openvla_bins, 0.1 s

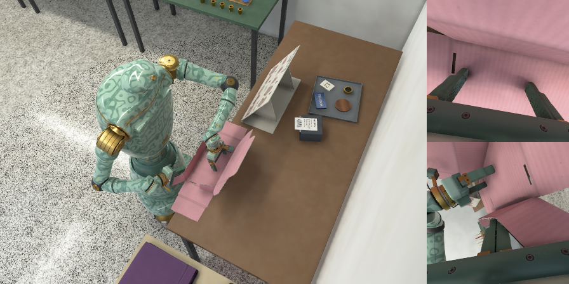R -153 135 1855, 71 -32 63, -25 72 65, 0. L 33 99 1931, 20 57 80, -46 77 -43, 100. Base. Camera 1715, -7 -52 -85

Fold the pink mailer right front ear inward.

127 128 129 131 130 128 12 128 128 128 128 128 128 232 128 128 128
